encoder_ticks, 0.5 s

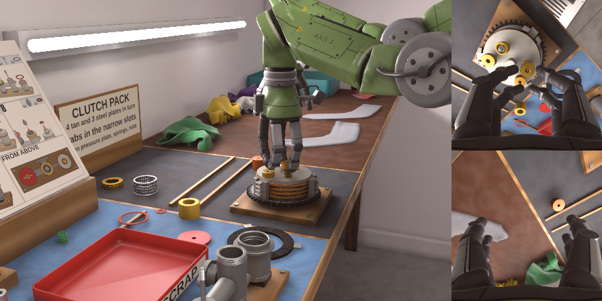R joints 23 -31 79 63 123 144 49, 416 -337 141, 0 0 -100, 63 78 0, 126, tips 18 -74 147, 18 74 146, -18 74 146, -18 -74 147. L joints -36 -29 75 59 49 -133 24, 377 -21 102, -1 0 -100, -48 88 0, 27, tips 19 22 147, 18 -21 147, -18 -12 144, -18 11 143. Torso joints 781. Base. Camera 247 833 391, 25 -92 -29, -96 -26 -1
2304,1699,2943,2766,3446,3689,2609,126,18,-74,147,18,74,146,-18,74,146,-18,-74,147,1636,1713,2905,2719,2607,537,2317,27,19,22,147,18,-21,147,-18,-12,144,-18,11,143,781,0,0,2048

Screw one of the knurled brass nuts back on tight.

2304,1698,2950,2762,3442,3695,2604,126,18,-74,147,18,74,146,-18,73,147,-18,-74,147,1631,1607,3028,2669,2565,599,2991,28,18,22,147,18,-22,147,-18,-22,147,-18,22,147,778,0,0,2048
